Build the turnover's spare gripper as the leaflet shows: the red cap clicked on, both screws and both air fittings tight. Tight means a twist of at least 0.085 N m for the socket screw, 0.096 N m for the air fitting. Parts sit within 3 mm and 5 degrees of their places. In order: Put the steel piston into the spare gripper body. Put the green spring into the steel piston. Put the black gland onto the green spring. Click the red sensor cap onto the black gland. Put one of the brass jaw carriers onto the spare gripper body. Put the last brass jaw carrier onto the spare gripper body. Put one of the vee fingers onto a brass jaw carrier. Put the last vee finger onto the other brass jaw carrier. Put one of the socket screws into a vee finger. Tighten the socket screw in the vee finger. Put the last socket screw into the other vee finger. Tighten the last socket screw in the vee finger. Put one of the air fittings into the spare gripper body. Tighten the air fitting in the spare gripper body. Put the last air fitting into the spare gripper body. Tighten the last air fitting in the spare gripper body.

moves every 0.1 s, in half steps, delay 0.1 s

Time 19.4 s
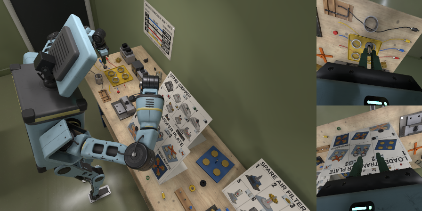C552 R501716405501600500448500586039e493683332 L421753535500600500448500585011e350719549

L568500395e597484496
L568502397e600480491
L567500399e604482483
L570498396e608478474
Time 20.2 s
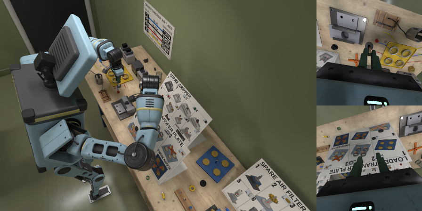C552 R501716405501600500448500586039e493683332 L451753489500600500448500585011e397712538

L554518420
L539532441
L519542469
L506538492
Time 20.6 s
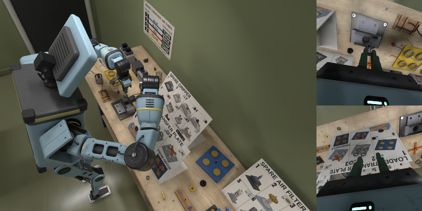C552 R501716405501600500448500586039e493683332 L462758473500600500448500585011e409715528

L499522502
hold
L500500500
hold
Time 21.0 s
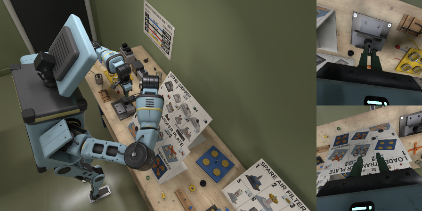C552 R501716405501600500448500586039e493683332 L462762473501600500448501585011e408717528

hold
hold
L500508496
L500516491
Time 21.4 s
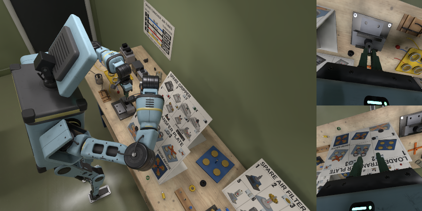C552 R501716405501600500448500586039e493683332 L462763473501600500448501585011e408717528

L500524491
L502528496
L500522500
L499514502
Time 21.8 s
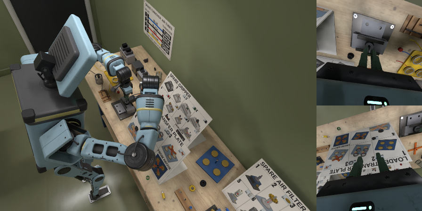C552 R501716405501600500448500586039e493683332 L462768472500600500448500585011e408720528

hold
L500502500
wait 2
L501502498
L499502497502502501500
